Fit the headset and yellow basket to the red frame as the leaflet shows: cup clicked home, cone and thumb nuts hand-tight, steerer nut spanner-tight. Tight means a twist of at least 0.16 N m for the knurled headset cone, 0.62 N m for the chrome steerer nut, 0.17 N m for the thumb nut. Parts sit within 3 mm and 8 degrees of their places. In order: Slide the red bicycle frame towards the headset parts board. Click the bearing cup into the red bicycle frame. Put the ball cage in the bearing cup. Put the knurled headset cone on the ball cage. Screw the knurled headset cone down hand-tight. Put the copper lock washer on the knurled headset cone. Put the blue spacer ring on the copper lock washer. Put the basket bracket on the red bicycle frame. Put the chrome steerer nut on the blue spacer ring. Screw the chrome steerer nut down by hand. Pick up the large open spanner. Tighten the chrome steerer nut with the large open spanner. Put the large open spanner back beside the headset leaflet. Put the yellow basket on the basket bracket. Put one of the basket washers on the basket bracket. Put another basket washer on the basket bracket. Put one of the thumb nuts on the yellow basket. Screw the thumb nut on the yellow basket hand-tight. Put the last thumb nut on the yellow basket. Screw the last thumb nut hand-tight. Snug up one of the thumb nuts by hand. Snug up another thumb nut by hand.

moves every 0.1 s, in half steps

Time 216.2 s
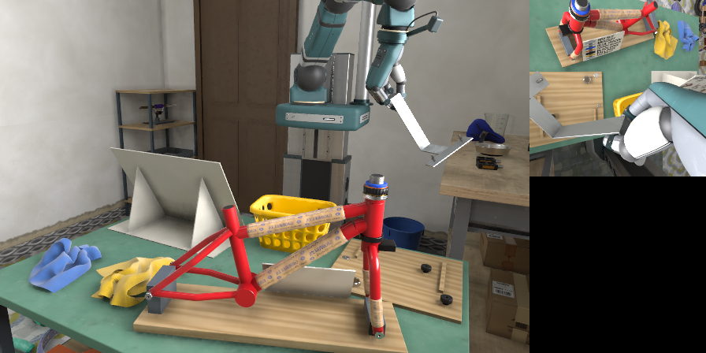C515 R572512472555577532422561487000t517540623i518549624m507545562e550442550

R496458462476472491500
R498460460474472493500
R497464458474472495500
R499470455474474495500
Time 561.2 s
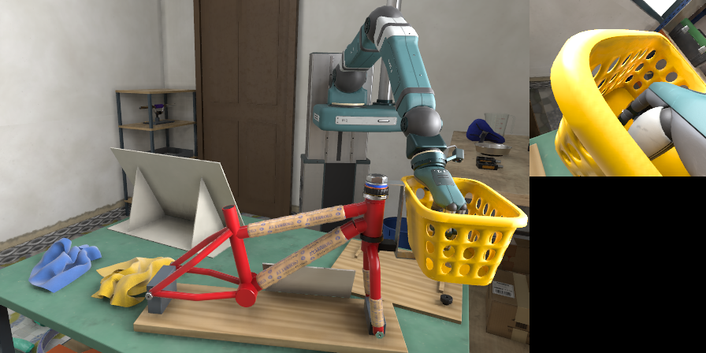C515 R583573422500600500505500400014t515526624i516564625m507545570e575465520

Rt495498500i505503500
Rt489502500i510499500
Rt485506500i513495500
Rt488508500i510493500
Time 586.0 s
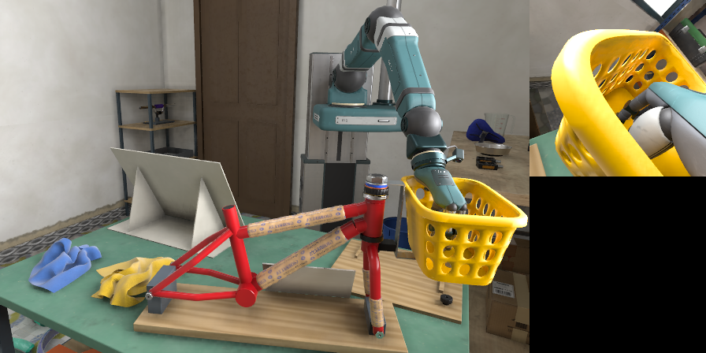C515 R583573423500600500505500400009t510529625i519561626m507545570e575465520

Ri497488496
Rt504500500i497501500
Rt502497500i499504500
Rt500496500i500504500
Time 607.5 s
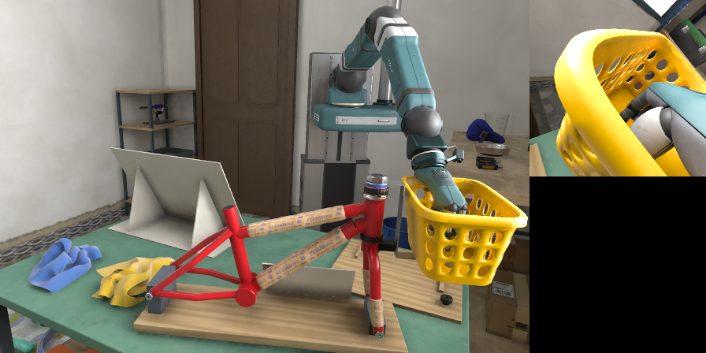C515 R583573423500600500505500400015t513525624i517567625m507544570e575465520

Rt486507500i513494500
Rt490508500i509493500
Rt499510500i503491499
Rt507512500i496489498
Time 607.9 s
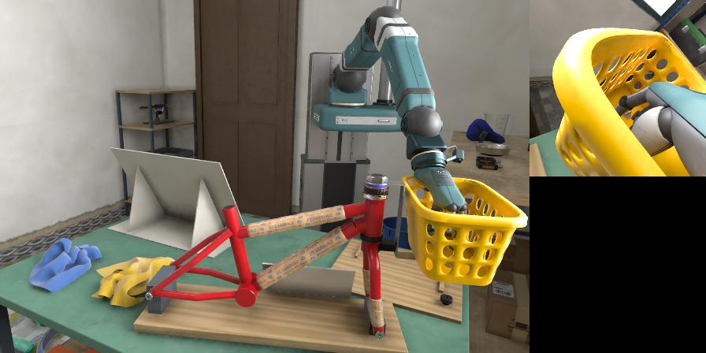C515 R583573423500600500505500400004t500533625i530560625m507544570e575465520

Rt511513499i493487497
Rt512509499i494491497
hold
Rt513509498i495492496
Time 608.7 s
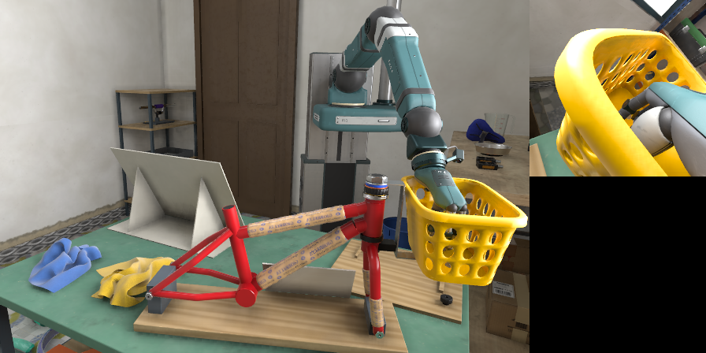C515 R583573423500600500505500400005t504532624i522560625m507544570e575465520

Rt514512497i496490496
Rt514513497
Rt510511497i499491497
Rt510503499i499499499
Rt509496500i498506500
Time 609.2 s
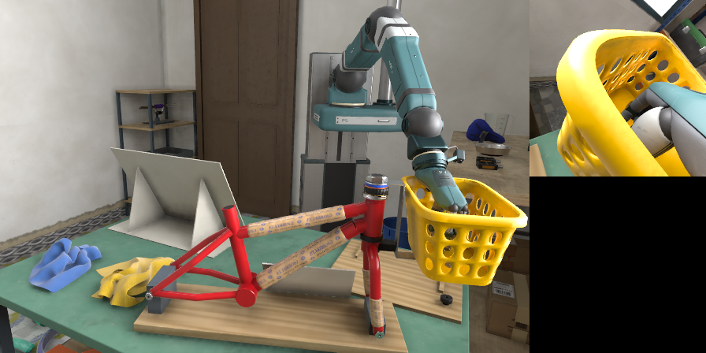C515 R584573422500600500505500400008t506530624i517561625m507544570e575465520

Rt509495501i498507500
hold
hold
hold
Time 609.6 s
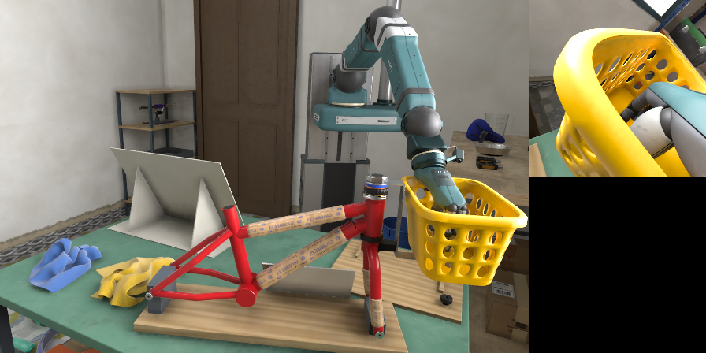C515 R583573423500600500505500400016t515525625i515568625m507544570e575465520

hold
Rm500500501
Rm499500502
hold
Rt500499499i500502500m499500502
Rm500500502
Rm500500502
R502500500501494504500m500500502
R502500500502488510500
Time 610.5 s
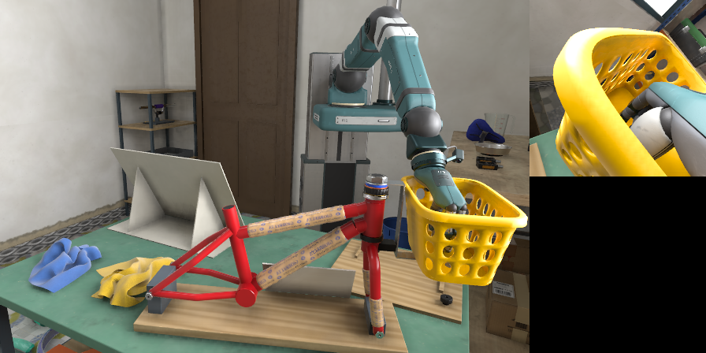C515 R583573422499600500506500400018t515524624i515570625m506544573e575465520

R502500500501482512500
R502500502501482514500
R502500502501480514500
R502500500503482514500
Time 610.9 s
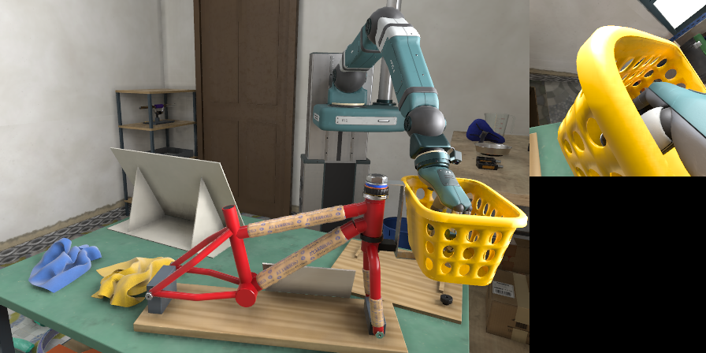C515 R583573423489599500519502402018t515524624i515570625m506544574e576466520

R502500500502484510500
R502500500502488508500
R500500502499492504500
R500500500
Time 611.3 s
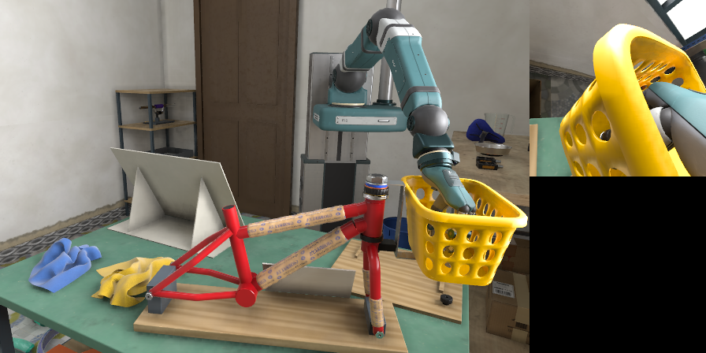C515 R583573423483599499528504404018t515524624i515570625m506544574e576466520

R500498500500500500500
hold
R500500500
Rt501504500i500496500
hold
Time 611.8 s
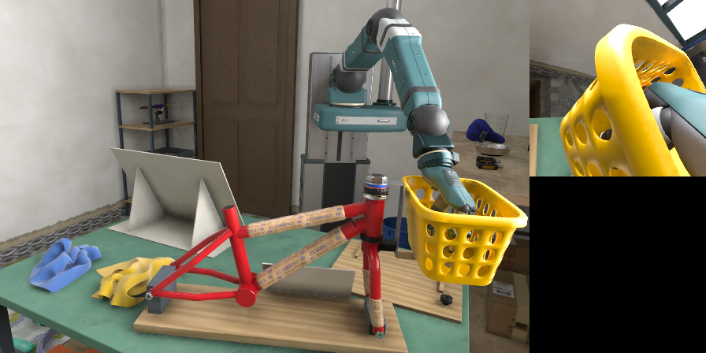C515 R584573423483599500528504404017t515524624i515570625m506544574e576466520

hold
Rt500500501i500496500
Rt500498500i500496500
Rt500498500i500496500
Ri500496500
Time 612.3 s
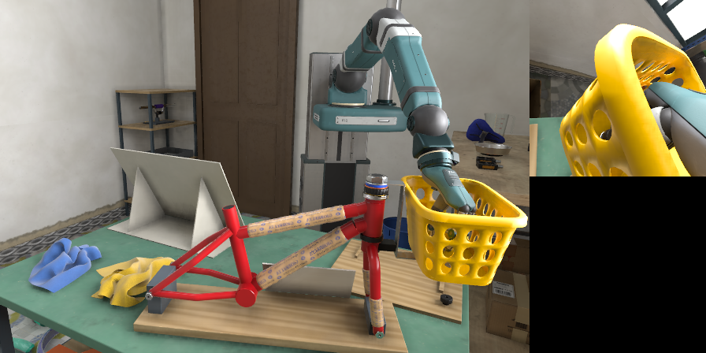C515 R584573422483599499528504404013t515525624i515563626m506544574e576466520

Ri500496500
Rt501507499i501494498
Rt502519495i503484494m500500497
Rt502527491i504476489
Rm500500497
Rt502521493i503480492m500500497
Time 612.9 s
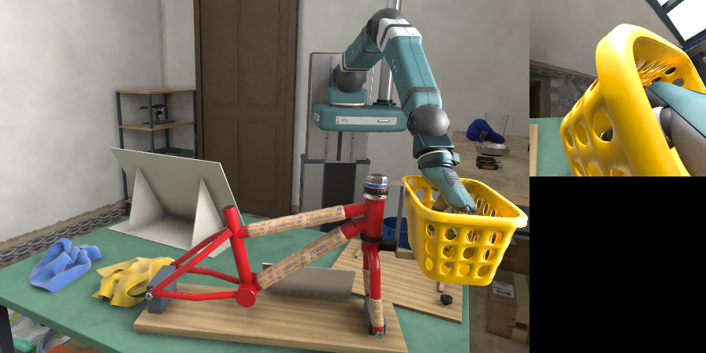C515 R584573422483599499528504404009t514528624i516561624m506544571e576466520

Rt504523492i504478491m500500497
Rt503515496i502485495m500500497
Rt503512497i502488496m500500497
Rt502514497i502487496m500500497
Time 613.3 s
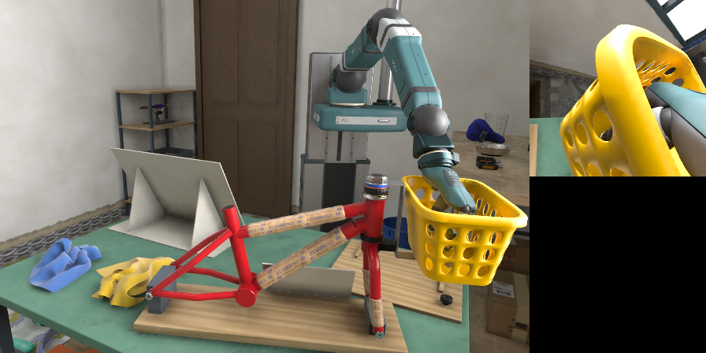C515 R584573423483599499528504404010t514528624i516561625m506544567e576466520

Rt503519494i503482493m500500497
R498500500501508496500t504522493i504479492m500500497
R496498499502516491500t503519494i503482493m500500497
R496498499503518487500t504521493i503479492m500501498
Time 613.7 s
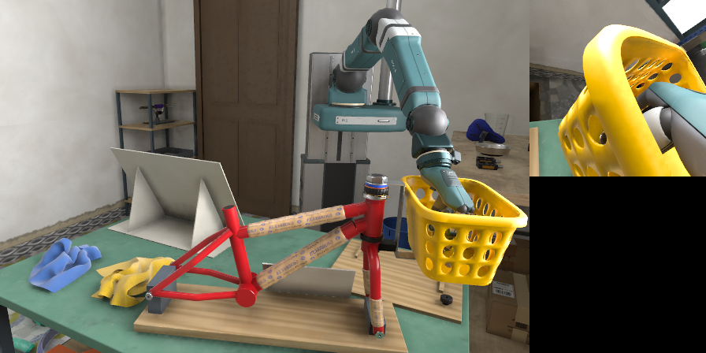C515 R583573422488599501522504402009t514528624i517561625m506544564e576466520

R498500498503518487500t504519494i502481493m500501498
R496498501502518489500t505522493i503479492
R494498501501518487500t506525491i504477490
R496500499501518487500t506528489i504474488
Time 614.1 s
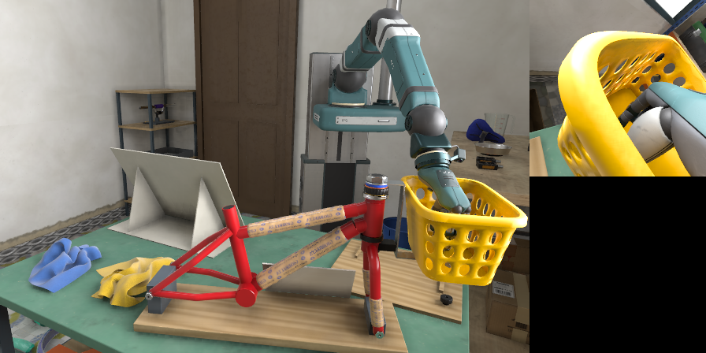C515 R584573422497600504509504401010t513528624i515561625m506545562e576466520

R494500499501520487500t507529489i506473488
R492498500501518487500i505473488
R492498502499518488500
R492498502499518488500
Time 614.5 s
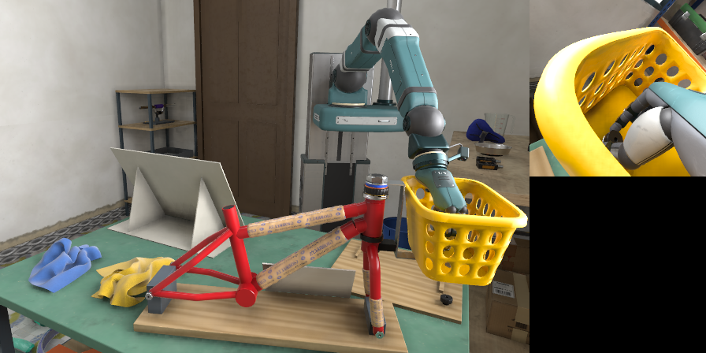C515 R584573422506600504496504400008t515530624i516560625m506545562e575466520

R492500502499518488500
R490500502499518488500
R490498502500518490500
hold
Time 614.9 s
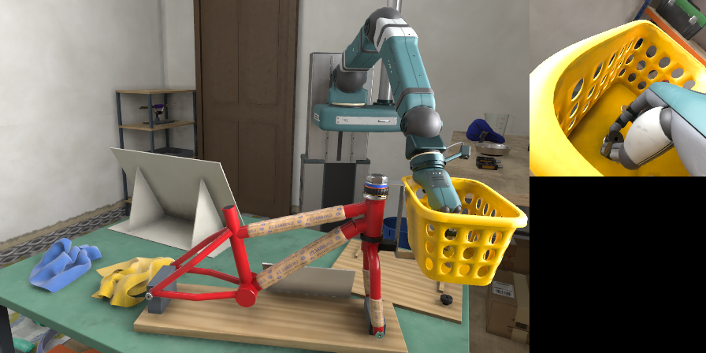C515 R584573422514599502485505401008t514530624i516560625m506545562e575466520

R492500502500504498500
hold
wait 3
Rt505521493i503481492
R492498502500498502500t502507498i501493498
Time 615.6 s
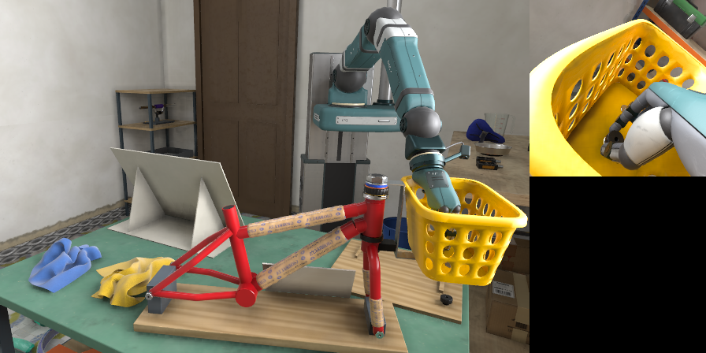C515 R584573422514599502485504401008t514530624i516560625m506545562e575466520

Rt500499500i500501500
Rt500497500i500503500
Rt500495500i500504500
Rt500493500i499508500m500499505
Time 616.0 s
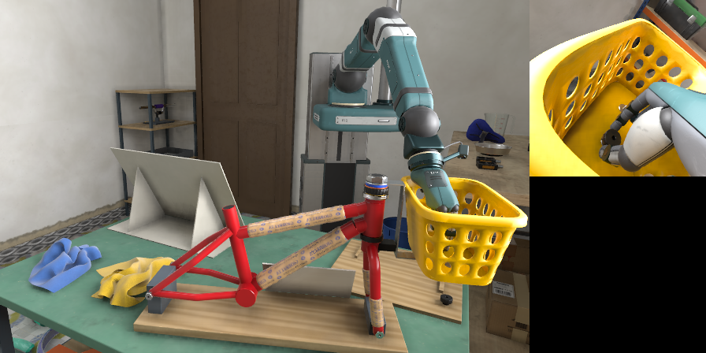C515 R583573422513599502485504401014t514525624i516564625m506545562e574466520

Rt501494500i499509500m500498507
Rt501498500i499506500m500499509
hold
Rm500500505
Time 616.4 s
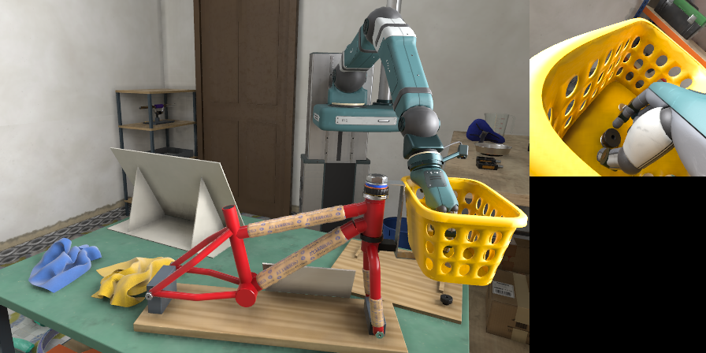C515 R583573422513599502485504401021t515522624i515572625m506543571e574466520

R500502502m500500502
Rm500500502
hold
hold
R502486500501494504500
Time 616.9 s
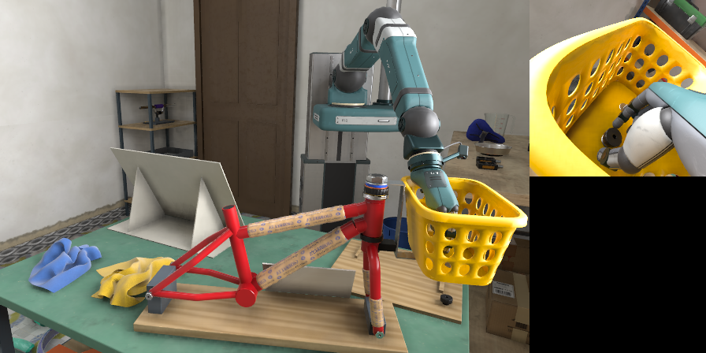C515 R583573423513599502485504401020t515522624i515572625m506543574e574466520

R502472500500486510500t500499500i500501500
R502460500501480512500
R502454500501480514500t500498500i500501500
R502438502499480513500i500501500
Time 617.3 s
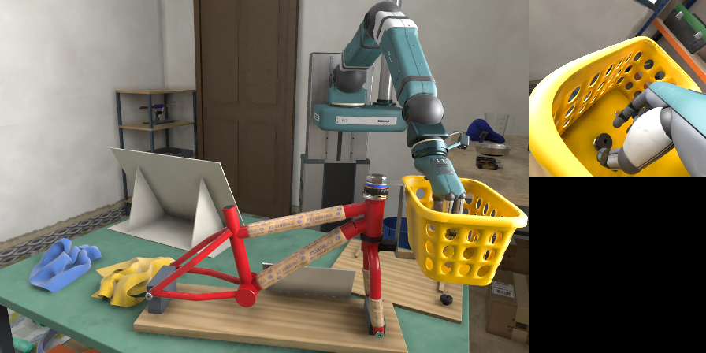C515 R583566423505600504497504400022t515521624i515572625m506543574e575461522

R505420503498484511500
R506402507497490507500
R505396513496496503500
R512406536496494503500
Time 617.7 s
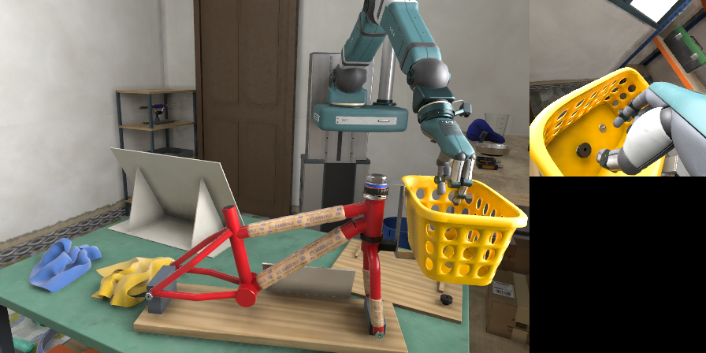C515 R584547424499600501505501400023t515520624i515573625m506543574e575450528

R523424563498490502500
R532452585499486504500
R535482599499484506500
R538508604502480508500
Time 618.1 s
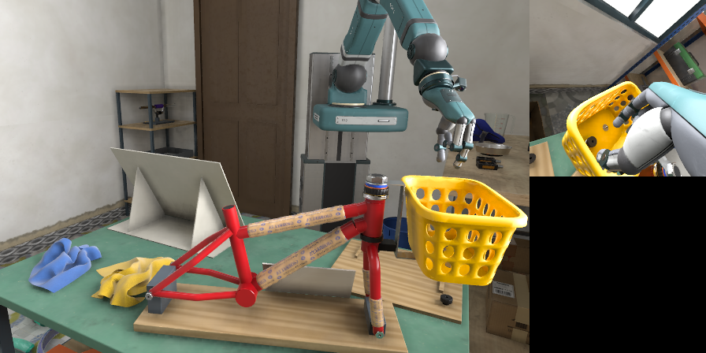C515 R589536440496600499514499401023t515520624i515573625m506543574e577434542

R537526600502480508500
R533554577500480508500
R527584552498480509500
R519606521500484508500
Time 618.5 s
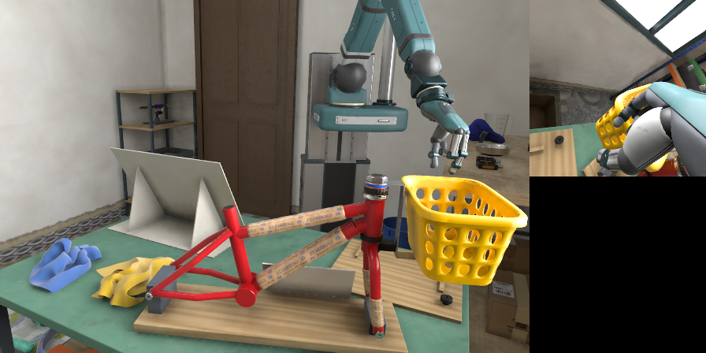C515 R596546457490599497529500404023t515520624i515573625m506543574e580431546

R510610500499488506500
R506610489497490507500
R506610489497490507500
R505612487497490507500
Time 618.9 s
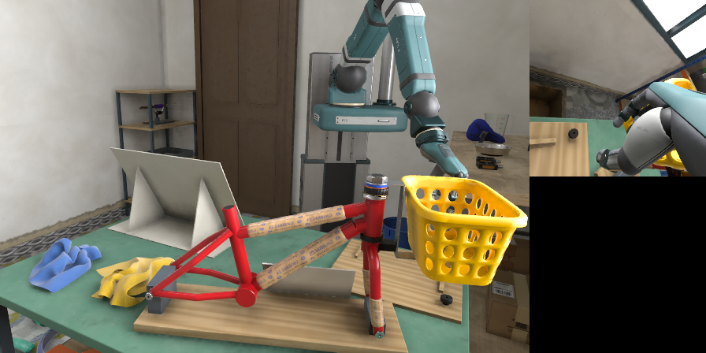C515 R597569455485599495537501407023t515520624i515573625m506543574e583444533

R505612487495490507500
R505606483495490505500
R505598474497492505500
R508582460
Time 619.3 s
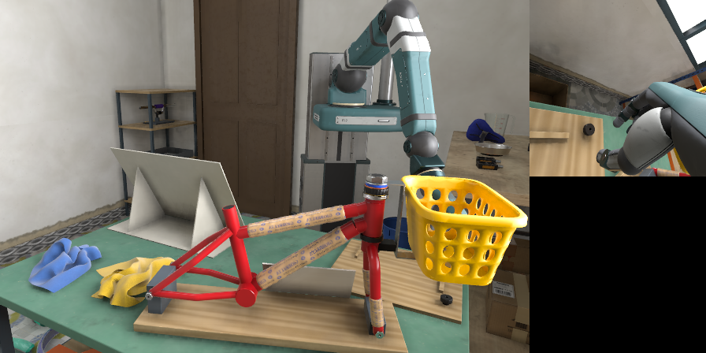C515 R598592451481598492543501410023t515520624i515573625m506543574e585462522

R511564447498498500500
R510544449498498500500
R507532458
R505516474
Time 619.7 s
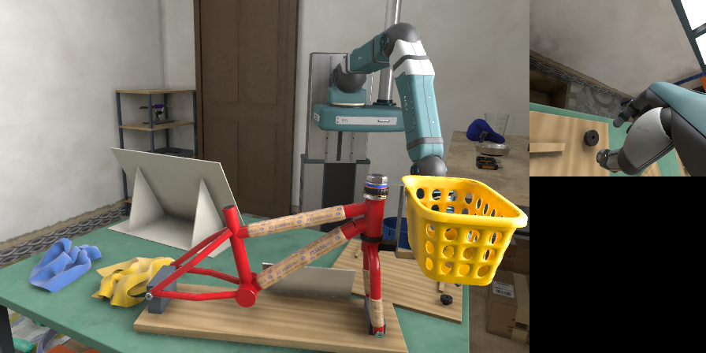C515 R599603441480598491544501410023t515520624i515573625m506543574e586476518

hold
hold
hold
hold
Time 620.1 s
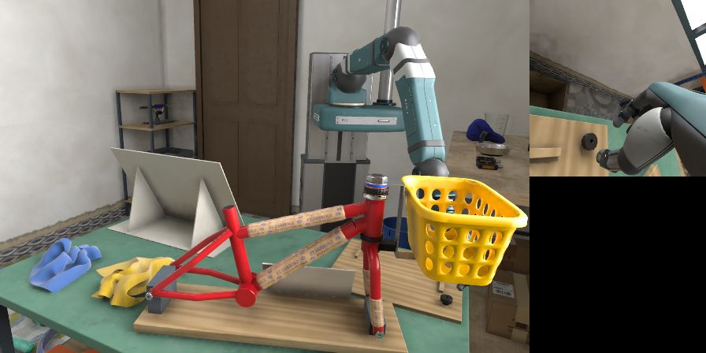C515 R600603440480598491544500410023t515520624i515573625m506543574e586478517

hold
hold
R498500498
hold
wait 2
